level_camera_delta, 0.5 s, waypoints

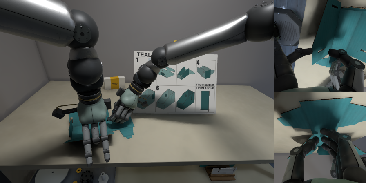R -78 377 404, -55 82 -19, 34 1 -94, 3, tips 0 -11 145, 23 9 146, 0 10 147, -23 10 147. L -119 345 290, -2 100 4, -33 -5 94, 36, tips 0 28 129, 23 -102 130, 0 -25 130, -23 -103 129. Base. Camera 409, 3 52 86, 100 -6 0

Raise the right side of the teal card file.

R501510499500500500499t500500500i500510504m500500500r500500500 L500499503500500500485t500499499i500498498m500504500r500500500 B500500500
